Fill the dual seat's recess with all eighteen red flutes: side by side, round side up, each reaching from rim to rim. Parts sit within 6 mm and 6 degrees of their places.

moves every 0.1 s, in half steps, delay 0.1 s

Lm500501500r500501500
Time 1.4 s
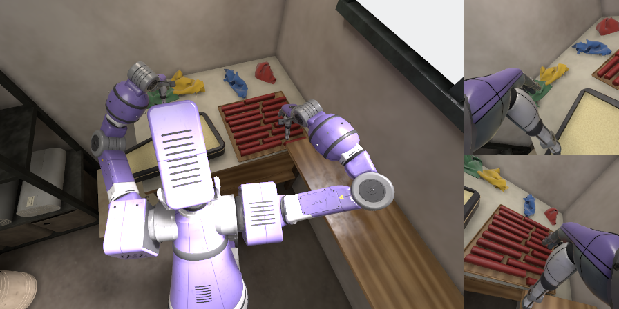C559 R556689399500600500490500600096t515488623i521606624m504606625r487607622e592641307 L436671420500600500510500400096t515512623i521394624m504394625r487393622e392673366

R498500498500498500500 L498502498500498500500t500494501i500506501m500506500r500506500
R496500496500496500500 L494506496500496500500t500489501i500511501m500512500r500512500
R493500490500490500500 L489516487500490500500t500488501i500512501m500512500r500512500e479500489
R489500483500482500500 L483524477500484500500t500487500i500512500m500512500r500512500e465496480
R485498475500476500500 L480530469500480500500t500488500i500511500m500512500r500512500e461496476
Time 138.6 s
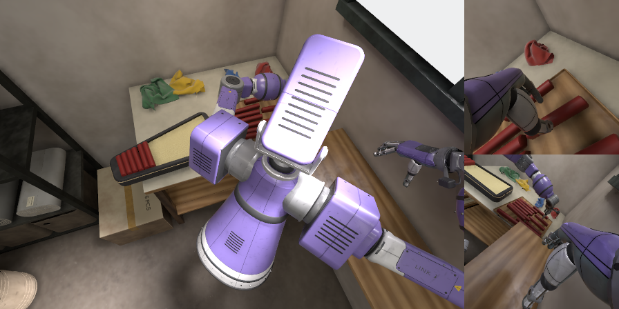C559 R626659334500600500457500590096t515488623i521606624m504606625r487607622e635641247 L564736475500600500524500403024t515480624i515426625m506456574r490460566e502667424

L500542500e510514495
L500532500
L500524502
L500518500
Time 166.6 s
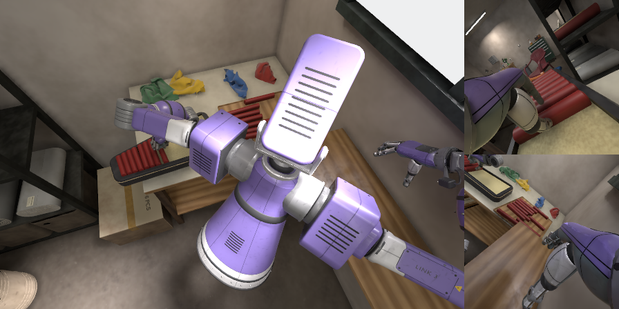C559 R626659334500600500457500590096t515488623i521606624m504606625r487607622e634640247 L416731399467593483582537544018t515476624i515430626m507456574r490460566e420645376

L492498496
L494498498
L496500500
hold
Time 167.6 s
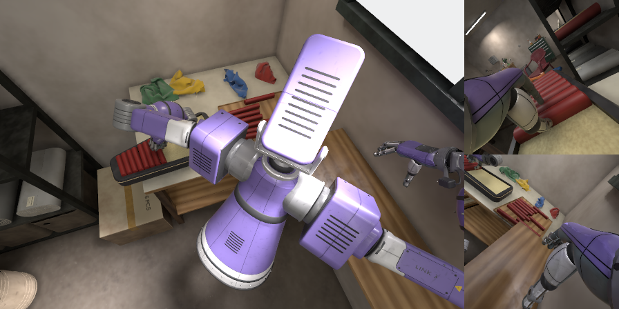C559 R626659334500600500457500590096t515488623i521606624m504606625r487607622e634640247 L415730398467593483582537544018t515476624i515430626m507456574r490460566e419645375

L507470512500504500500
L515470525500510498500
L526476541502520496500
L535486556502528494500
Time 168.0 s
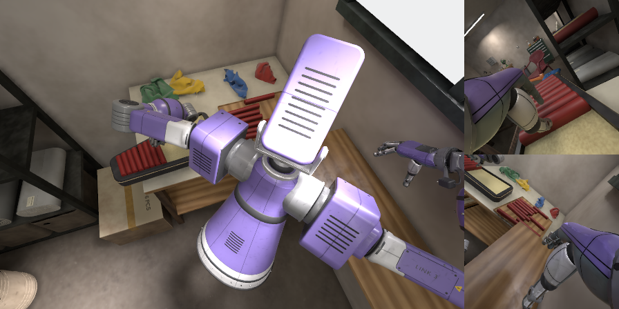C559 R626659334500600500457500590096t515488623i521606624m504606625r487607622e634640247 L417725401467593484584536541018t515476624i515430626m507456574r490460566e419644373

L541494562502532494500
L544498565502534494500
L551500563500534492500
L555498563500534492500
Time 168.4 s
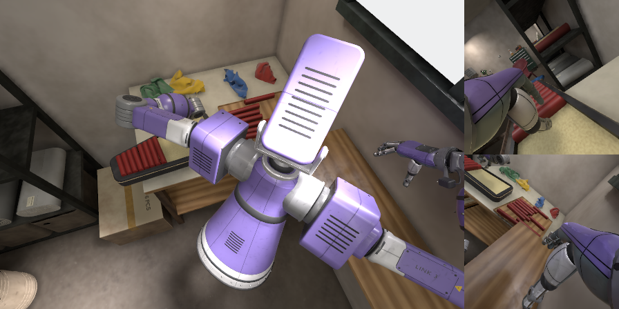C559 R626659334500600500457500590096t515488623i521606624m504606625r487607622e634640247 L425723413469595493592532523018t515476624i515430626m507456574r490460566e421644379

L557496559502534492500e514514529
L559496555502534492500
L563496556500534492500
L563498552498534492500
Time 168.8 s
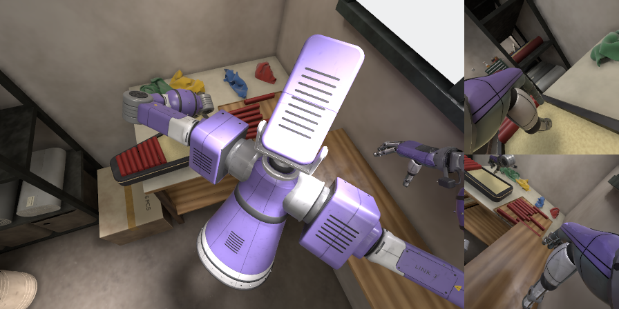C559 R626659334500600500457500590096t515488623i521606624m504606625r487607622e634641247 L439722428474597501597526496018t515476624i515430626m507456574r490460566e425647387

L569502548498534492500
L574500544500534494500
L578498540498534494500
L578498536498534492500
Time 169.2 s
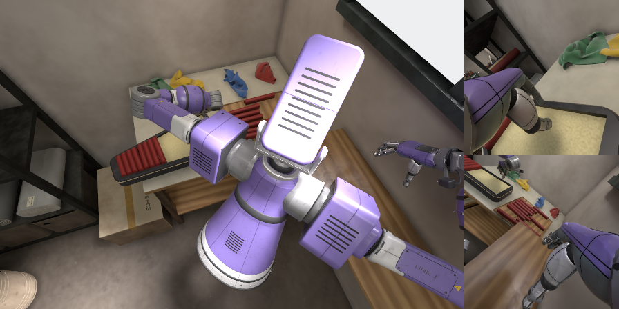C559 R626659334500600500457500590096t515488623i521606624m504606625r487607622e634641247 L451722437479598505595522476018t515476624i515430626m507456574r490460566e428648393

L578498532498534492500
L579498528498534492500
L579500526496536494500
L579500522496536494500
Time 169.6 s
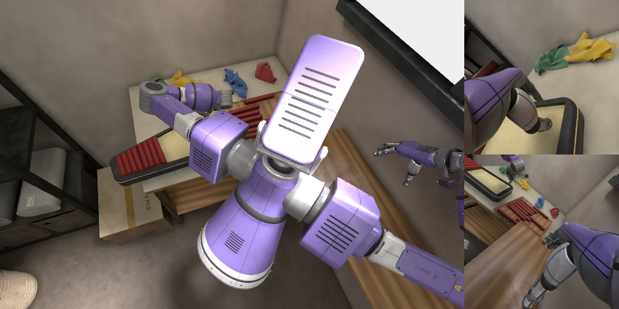C559 R626659334500600500457500590096t515488623i521606624m504606625r487607622e634641247 L468722444485599508587517453018t515476624i515430626m507456574r490460566e434650400

L579500514496534494500
L584498507494532494500
L584496505494532494500e532500530
L584496503494534494500
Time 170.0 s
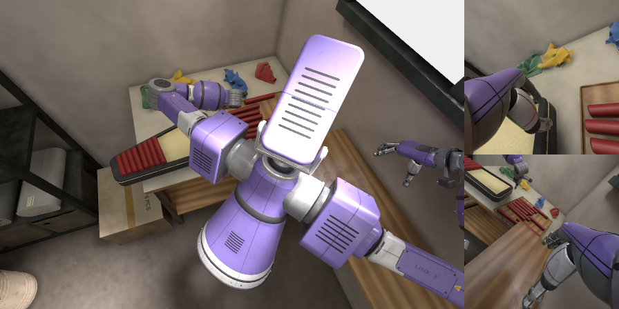C559 R626659334500600500457500590096t515488623i521606624m504606625r487607622e634640247 L488721447492599507571511430018t515476624i515430626m507456574r490460566e441653408

L582496501494534494500
L582500495494534496500
L583498491494534496500
L579500486494534496500
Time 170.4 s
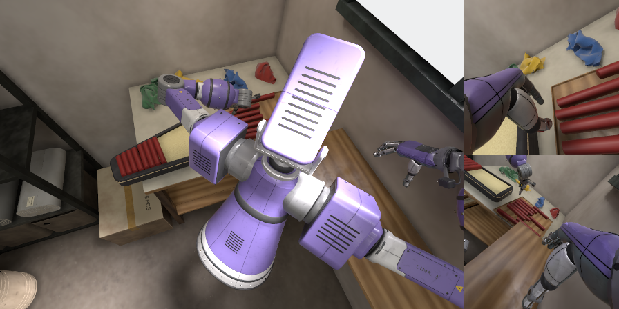C559 R626659334500600500457500590096t515488623i521606624m504606625r487607622e634640247 L503721447496600505555506416018t515476624i515430626m507456574r490460566e447653412

L571506484494534496500e531500522
L561512485494530496500
L543524490496520498500
L526536493
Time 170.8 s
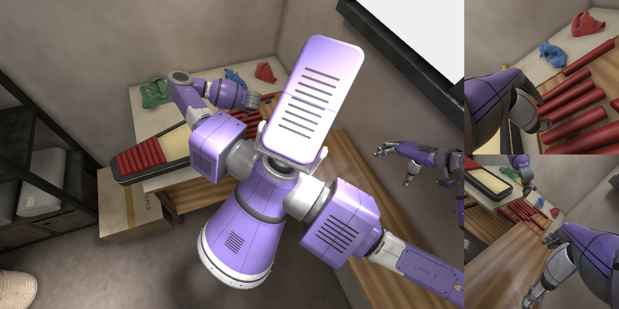C559 R626659334500600499457500590096t515488623i521606624m504606625r487607622e635641247 L518722444499600501534501406018t515476624i515430626m507456574r490460566e454654417

L512550497
L506552500
L502550500
L500542500
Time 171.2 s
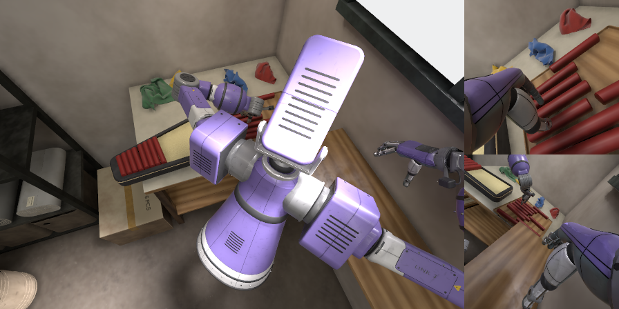C559 R626659334500600500457500590096t515488623i521606624m504606625r487607622e635641247 L522731443500600500530500405018t515476624i515430626m507456574r490460566e458658419

L498534500
L498522500
L498512500
L500504500
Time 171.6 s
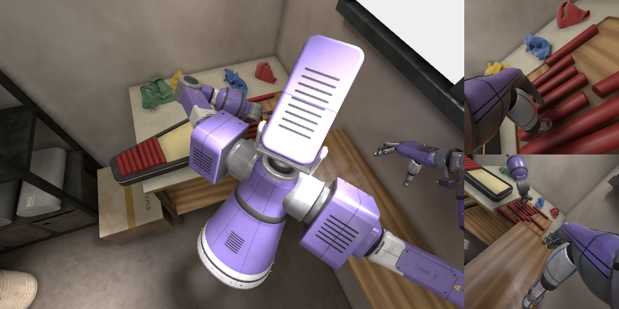C559 R626659334500600500457500590096t515488623i521606624m504606625r487607622e635641247 L522738443500600500530500405018t515476624i515430626m507456574r490460566e460661419

hold
hold
L500502500
L498506500
L498512500
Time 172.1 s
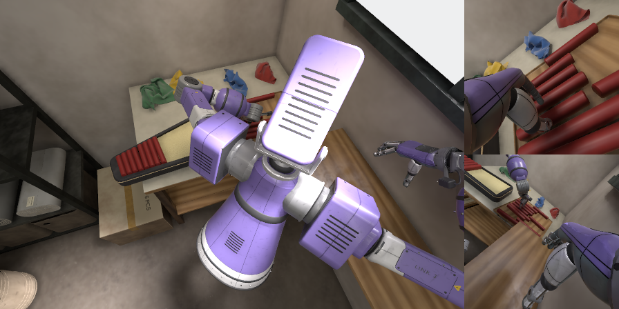C559 R626659334500600500457500590096t515488623i521606624m504606625r487607622e635641247 L522739443500600500530500405018t515476624i515430626m507456574r490460566e460661419

L498514500498500498500
L498512502
L498508504500500500500
L498504508
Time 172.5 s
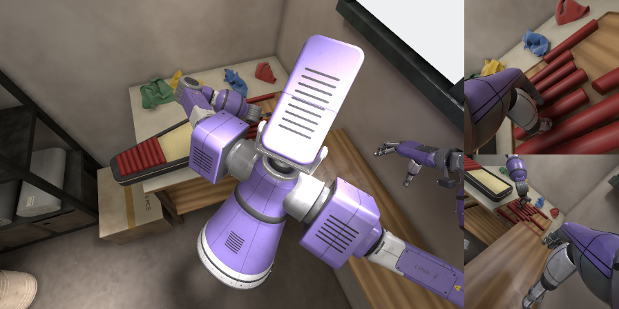C559 R626659334500600500457500590096t515488623i521606624m504606625r487607622e635641247 L521742443501600500530499405018t515476624i515430626m507456574r490460566e460662419

L498502508
L497502510
L497502510
L498506504
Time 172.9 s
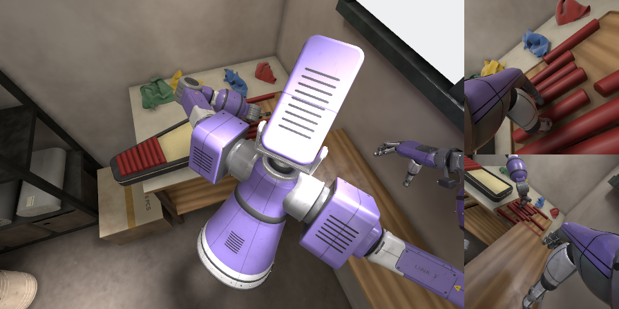C559 R626659334500600500457500590096t515488623i521606624m504606625r487607622e635641247 L521742445500600500530500405018t515476624i515430626m507456574r490460566e460662419

L500510496
L502512494
L502510494e508498502
L500508496
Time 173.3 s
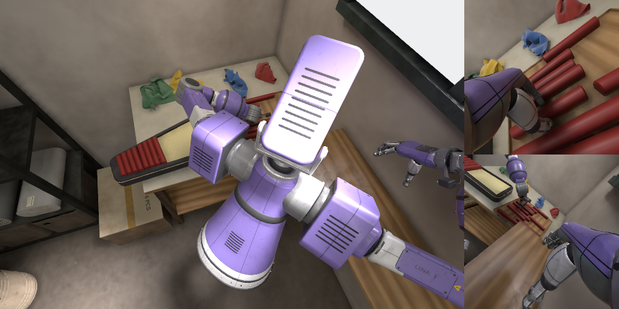C559 R626659334500600500457500590096t515488623i521606624m504606625r487607622e634641247 L521744444500600500530499405018t515476624i515430626m507456574r490460566e461662419

L500506498
hold
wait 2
Lt500495500i500506500
hold
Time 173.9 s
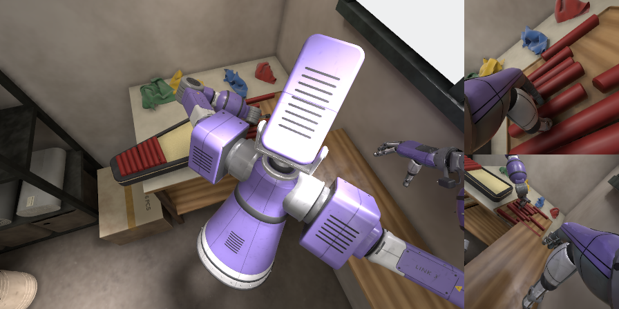C559 R626659334500600500457500590096t515488623i521606624m504606625r487607622e634640247 L521745444500600500530500405018t515476624i515430626m507456574r490460566e461662419

Lt500495500i500507500
Lt500498500i500502500
Lt501496499i501506498
Lt501492498i502510497m500500497r500500497
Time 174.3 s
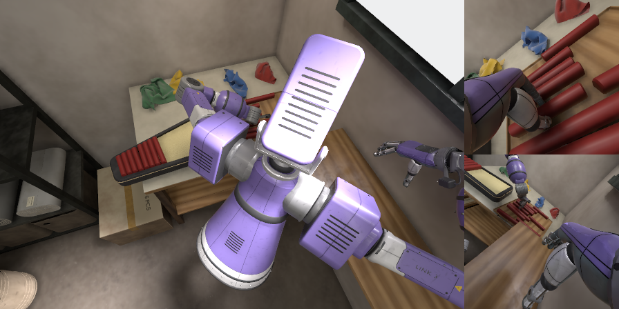C559 R626659334500600500457500590096t515488623i521606624m504606625r487607622e634640247 L521745444500600500530500405012t515472625i515435626m507456574r490460566e461662419

Lt501491497
Lt501490498i501509498m500500497r500500497
Lm500500497r500500497
L500494500m500500497
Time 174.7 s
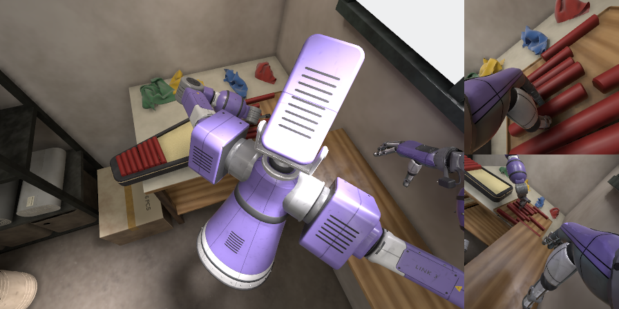C559 R626659334500600500457500590096t515488623i521606624m504606625r487607622e634640247 L521745444500600500530500405011t515472624i516436626m507456571r490460562e461662419

L500486498m500500497r500500497
L500476498
L500468500m500500497r500499497
L500460500
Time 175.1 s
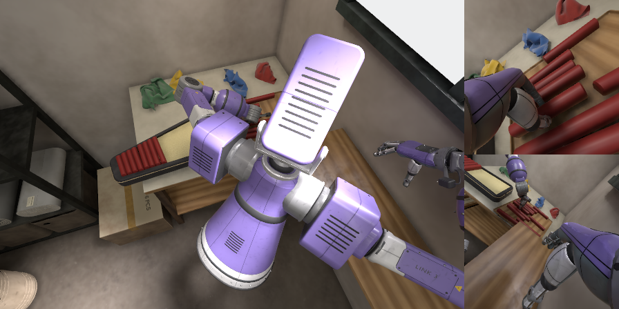C559 R626659334500600500457500590096t515488623i521606624m504606625r487607622e634640247 L521742444501600500530500405010t515471625i515436626m507456568r490460559e460661419

L500452500m500500497r500499498
L500446500
L500444502m500499497r500499499
L498446504
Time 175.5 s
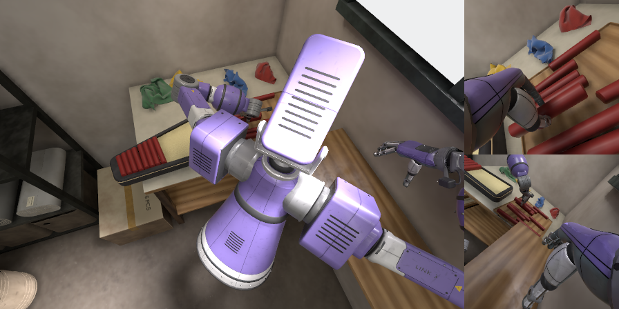C559 R626659334500600500457500590096t515488623i521606624m504606625r487607622e634640247 L521731444501600500530500405010t515471625i515436626m507456564r490459557e457658418

L496452508
L487458509498506500500
L479470515494518498500
L469480518490526497500
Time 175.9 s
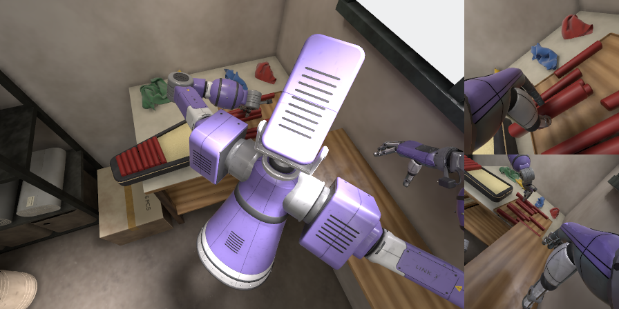C559 R627659334500600500457500590096t515488623i521606624m504606625r487607622e634640247 L519722445501600499527499404011t515471625i515436626m507455562r490458556e454655416

L459490518488530499500
L451498515488532499500
L447502511488532499500
L440502503488532499500
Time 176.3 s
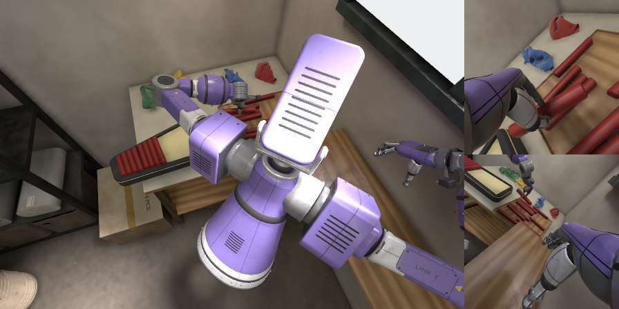C559 R626659334500600500457500590096t515488623i521606624m504606625r487607622e634640247 L510720449500600490506490401011t515471625i515436626m507455562r490458556e442651409

L434500496490532499500
L429498488490532499500
L425500480488534501500e450492435
L423500474488534503500
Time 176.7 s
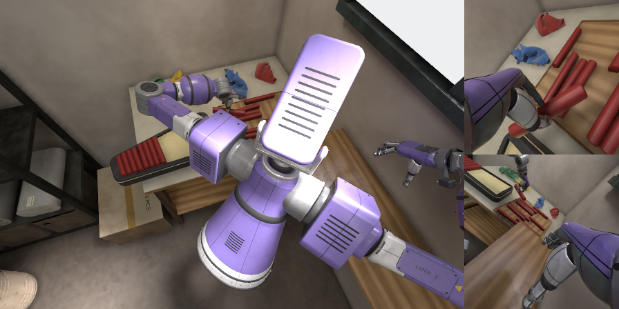C559 R626659334500600500457500590096t515488623i521606624m504606625r487607622e634641247 L494720446496598482480481404011t515471625i515436626m507455562r490458556e429648394

L417502471488534503500
L416500469490532503500e464488432
L414500463490532505500
L414500459490532505500
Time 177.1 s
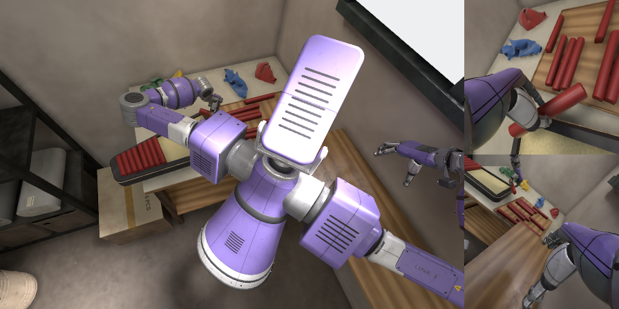C559 R626659334500600500457500590096t515488623i521606624m504606625r487607622e635641247 L479720440490597477461475411011t515471625i515436626m507455562r490458556e422646383

L412502453490532507500e478488435
L417502451490532507500
L419502447490530507500
L419502443492530508500e487488437
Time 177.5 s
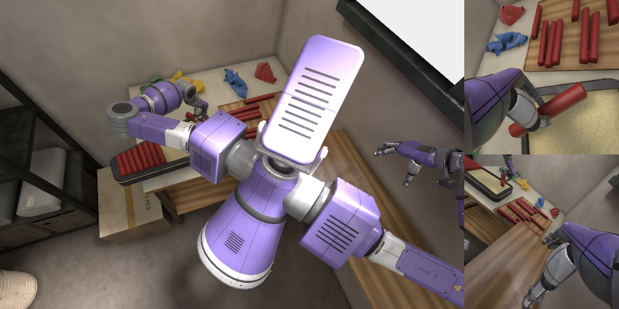C559 R626659334500600500457500590096t515488623i521606624m504606625r487607622e634641247 L461721430480594473444466424011t515471625i515436626m507455562r490458556e418644369

L421502442492530508500t500491497r500499499
L423502440492528508500
L419504435492528508500e496488436
L423504436494528508500
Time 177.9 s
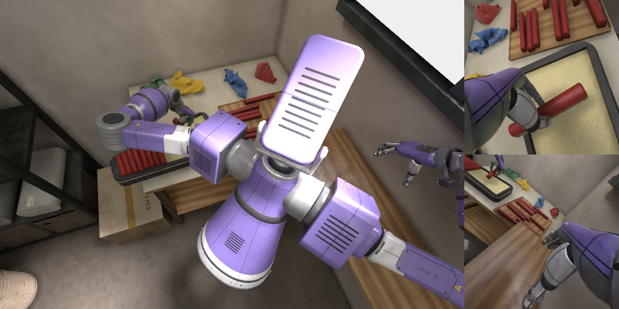C559 R626659334500600500457500590096t515488623i521606624m504606625r487607622e634641247 L442721416468591474430459441011t515471624i515436626m507455562r490457555e415640353

L425504440494528508500
L437506450494524508500
L450512461496518506500e502498468
L465518474498512504500
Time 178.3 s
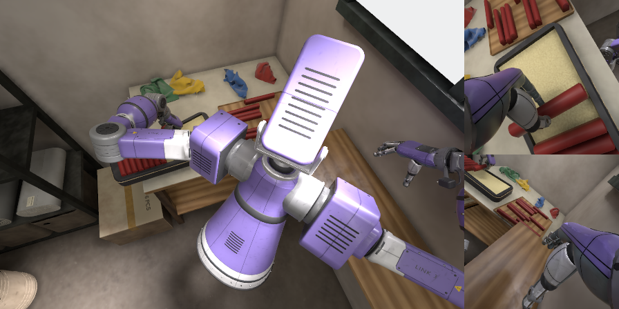C559 R626659334500600500457500590096t515488623i521606624m504606625r487607622e634641247 L429722406460589477424454454011t515471624i515436626m507455562r490457555e415638345

L481524485
L492524494
L498520500
L498514502
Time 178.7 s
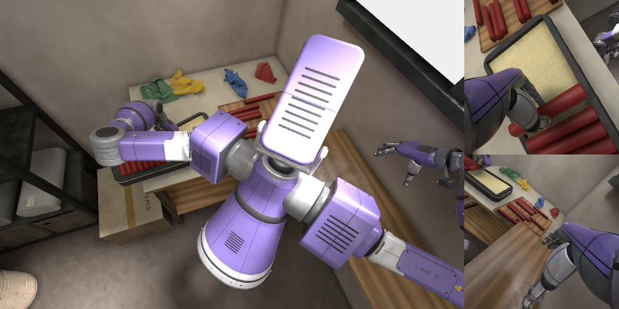C559 R626659334500600500457500590096t515488623i521606624m504606625r487607622e634641247 L425727404459588477423453457011t515471624i515436626m507455562r490457555e415639343

hold
hold
hold
L502502500
L500506500
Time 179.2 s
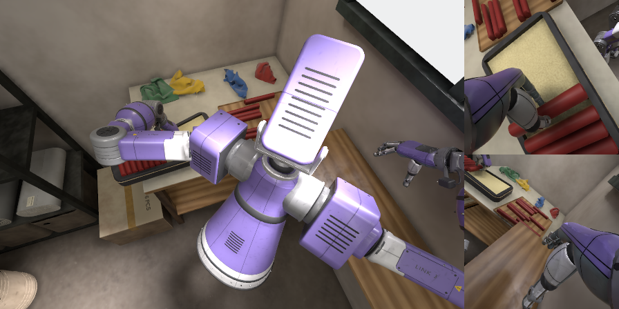C559 R626659334500600500457500590096t515488623i521606624m504606625r487607622e634641247 L425728404458588478423453457011t515471624i515436626m507455562r490457555e415640343

L500510500
L498514500502500498500
L498518498
L498518496502498498500
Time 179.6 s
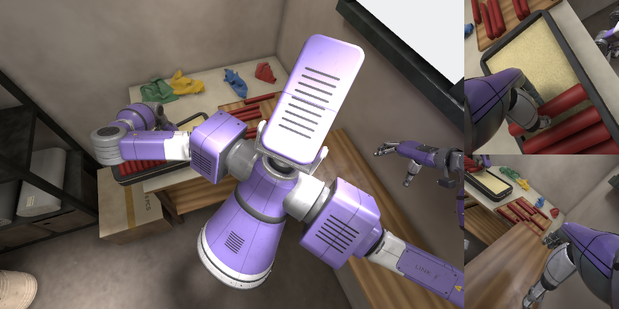C559 R626659334500600500457500590096t515488623i521606624m504606625r487607622e634641247 L425731404459589478422454457011t515471624i515436626m507455562r490457555e415640343

L498512498
L500508500
L500504500
hold
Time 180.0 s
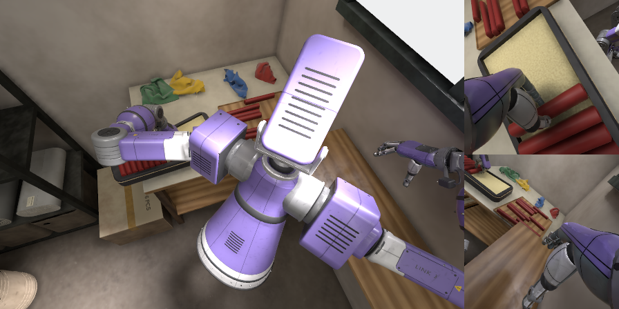C559 R626659334500600500457500590096t515488623i521606624m504606625r487607622e634641247 L425733403460589478423454456011t515471624i515436626m507455562r490457555e415641343

hold
hold
L500496500t501496499i501505499
L500494500t501500500i500501500
L500494500t500501500i500499500
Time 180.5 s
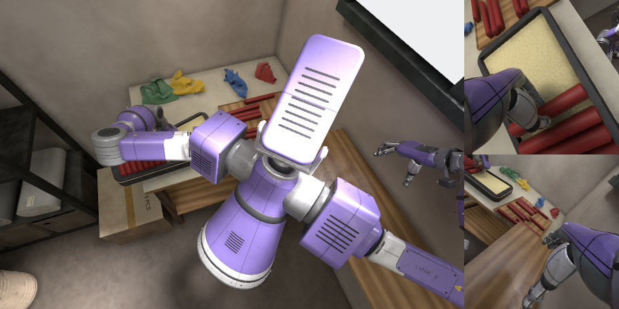C559 R626659334500600500457500590096t515488623i521606624m504606625r487607622e634641247 L425733403460589478423454456011t515472624i515436626m507455562r490457555e415641343

L500494500t500501500i500498500
Lt500502500i500498500
Lt500503500i500497500
Li500496500m500501505r500502504
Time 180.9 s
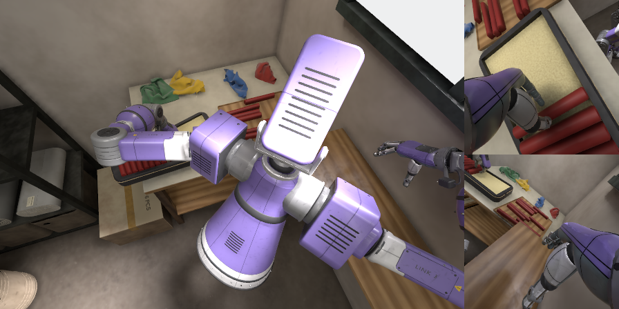C559 R626659334500600500457500590096t515488623i521606624m504606625r487607622e634641247 L425732403460589478423454456014t515474624i515433626m507455562r490457555e415641343

Lm500501506r500503506
Lm499500506r500502508
L498498498i500500499m499500506
L496498498m500500502r500500504
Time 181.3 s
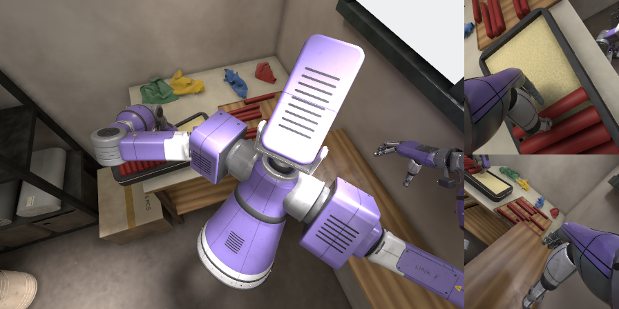C559 R626659334500600500457500590096t515488623i521606624m504606625r487607622e634641247 L425732403460589478423454456018t515476624i515429626m506456569r490460562e415641343

L494498496m500500502
L492498496m500500502r500500502
L490498495e500506492
L490500495m500500502
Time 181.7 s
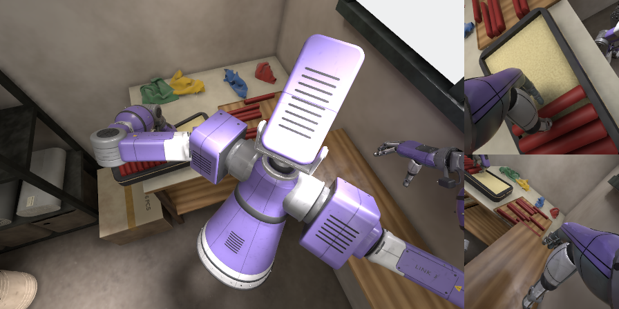C559 R626659334500600500457500590096t515488623i521606624m504606625r487607622e634641247 L424731402460589478423454456018t515476624i515430625m506456572r490460566e415641342

L490502493m500500502
L490502493
L492500496
L494500498
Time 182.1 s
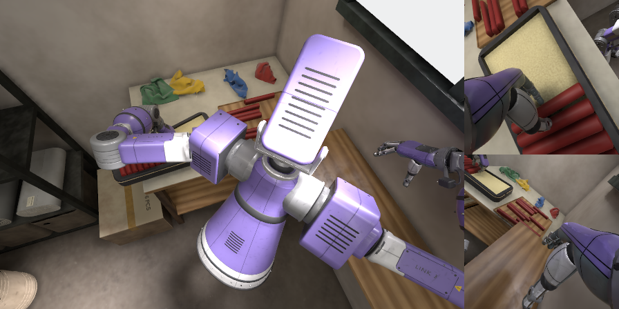C559 R626659334500600500457500590096t515488623i521606624m504606625r487607622e634641247 L421731401460589478423454456018t515476624i515430625m506456574r490460566e415641340

L496500500
hold
hold
hold
L502496500t500505500i500496500
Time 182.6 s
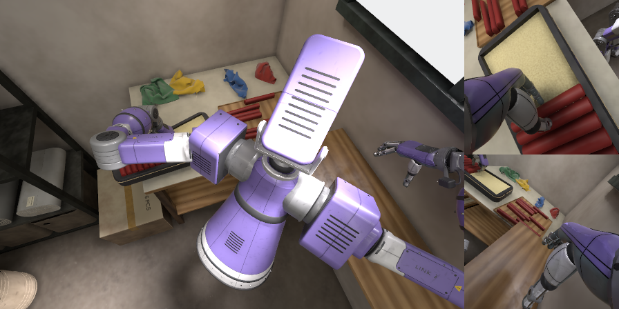C559 R626659334500600500457500590096t515488623i521606624m504606625r487607622e634641247 L421731401460589478423454456018t515476624i515430625m506456574r490460566e416641340

L504492502
L506482502
L510474505
L519468513500498498500
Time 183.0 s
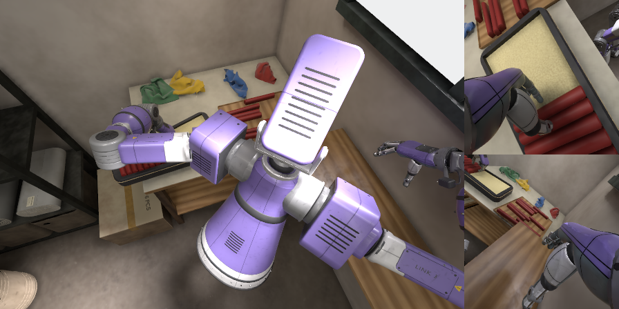C559 R626659334500600500457500590096t515488623i521606624m504606625r487607622e634641247 L422728402460589479423454456024t515480624i515426625m506456574r490460566e416640340

L531468522500494498500
L552476537502488496500e497500526
L569486548504482494500
L579492554504478494500
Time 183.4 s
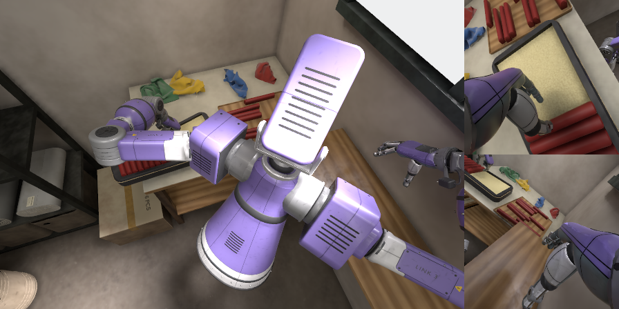C559 R626659334500600500457500590096t515488623i521606624m504606625r487607622e634640247 L432723409464590477425457449024t515480624i515426625m506456574r490460566e415639345

L581494557504478494500e499510556
L587496559504478492500
L587500557506478492500
L589500557506476492500e506516568
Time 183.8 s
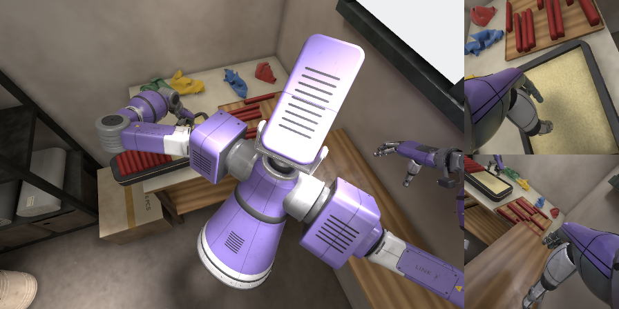C559 R626659334500600500457500590096t515488623i521606624m504606625r487607622e634640247 L448722419471592474431461438024t515480624i515426625m506456574r490460566e415641354

Re500502500 L589500557506476494500
L589500557506476494500
L591498553508476494500
L591494551508474492500
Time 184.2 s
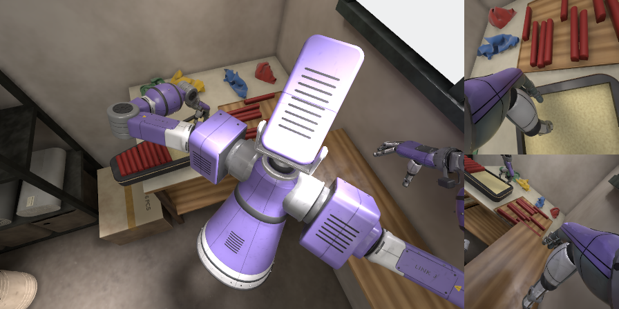C559 R626659334500600500457500590096t515488623i521606624m504606625r487607622e634641247 L467722431479594474442467426024t515480624i515426625m506456574r490460566e417644369

L592494547508474494500
L594494547508474494500
L596494545508474494500
L594494545510474495500
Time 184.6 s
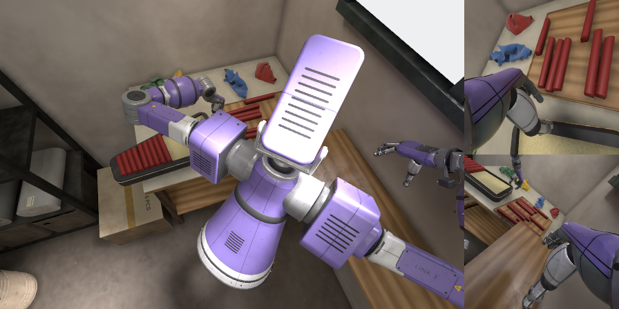C559 R626659334500600500457500590096t515488623i521606624m504606625r487607622e634641247 L486721441487596476455473415024t515480624i515426625m506456574r490460566e424646385

L594496543510474497500
L596500541510472497500
L594504537510472497500
L598502534510474497500e576510572
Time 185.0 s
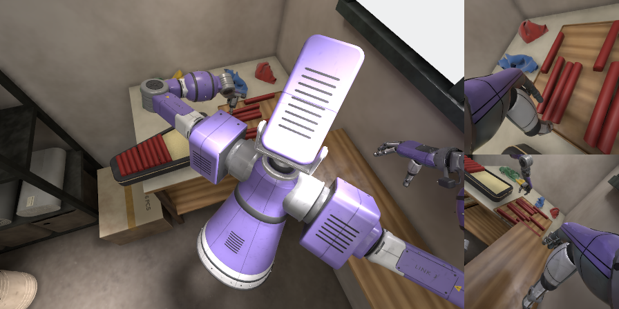C559 R626659334500600500457500590096t515488623i521606624m504606625r487607622e634641247 L509721451495598482475481405024t515480624i515426625m506456574r490460566e438650405

L601500530510472499500
L601498524512472499500
L603502516510472499500
L604498512510472499500
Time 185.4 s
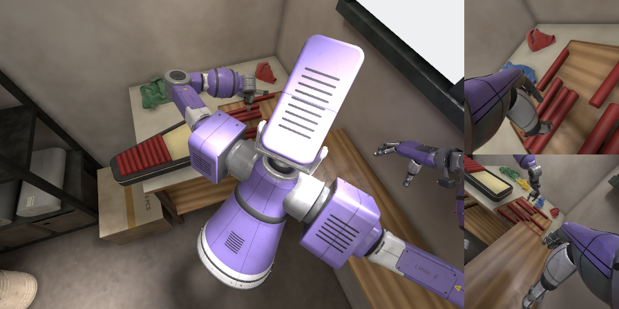C559 R626659334500600500457500590096t515488623i521606624m504606625r487607622e634641247 L527721456499599487491487401024t515480624i515426625m506456574r490460566e452652416

L604494508510472499500
L606496500512474501500
L610500494512474501500e627510527
L599504487510474501500
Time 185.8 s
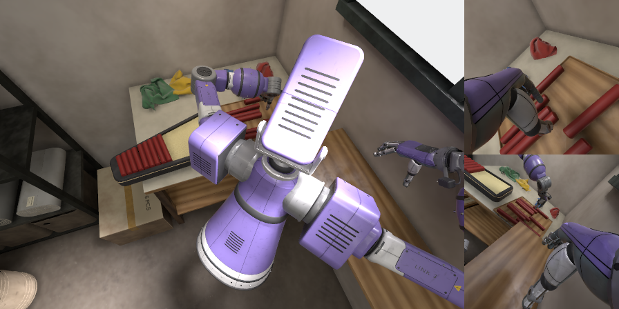C559 R626659334500600500457500590096t515488623i521606624m504606625r487607622e634641247 L552721457501600495513495401024t515480624i515426625m506456574r490460566e481655426

L585508487510476501500
L559524489506484502500
L536536494
L516548497
